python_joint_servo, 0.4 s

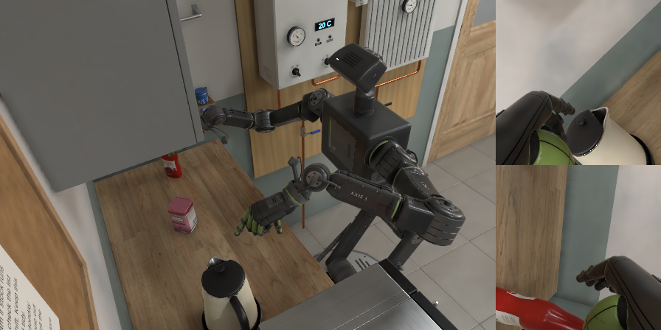R joints 43 45 -18 100 27 -71 -34, 615 -412 1089, 46 -64 -62, 82 57 1, 86, tips 15 -1 126, 21 98 127, 4 101 125, -12 102 122, -28 101 104. L joints 128 65 -105 111 78 -62 43, 524 272 1220, 27 -3 -96, -95 14 -27, 72, tips 15 13 123, 15 -106 124, 6 -44 74, -10 -40 66, -22 -39 59. Torso joints 463. Base. Camera 735 930 2002, -23 -75 -62, -93 36 -9
right.servo_j([0.744, 0.790, -0.317, 1.739, 0.468, -1.241, -0.598])
right.gripper.move(0.086)
right.move_thumb(0.015, -0.001, 0.126)
right.move_index(0.021, 0.098, 0.127)
right.move_middle(0.004, 0.101, 0.125)
right.move_ring(-0.012, 0.102, 0.122)
right.move_little(-0.028, 0.101, 0.104)
left.servo_j([2.228, 1.141, -1.826, 1.938, 1.354, -1.077, 0.749])
left.gripper.move(0.072)
left.move_thumb(0.015, 0.013, 0.123)
left.move_index(0.015, -0.106, 0.124)
left.move_middle(0.006, -0.044, 0.074)
left.move_ring(-0.010, -0.040, 0.066)
left.move_little(-0.022, -0.039, 0.059)
torso.move(0.463)
base.move(0.000, 0.000, 0.000)

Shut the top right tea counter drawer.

right.servo_j([0.745, 0.789, -0.318, 1.741, 0.466, -1.243, -0.597])
right.gripper.move(0.093)
right.move_thumb(0.015, -0.007, 0.124)
right.move_index(0.021, 0.101, 0.126)
right.move_little(-0.028, 0.102, 0.104)
left.move_middle(0.007, -0.044, 0.074)
left.move_ring(-0.010, -0.040, 0.065)
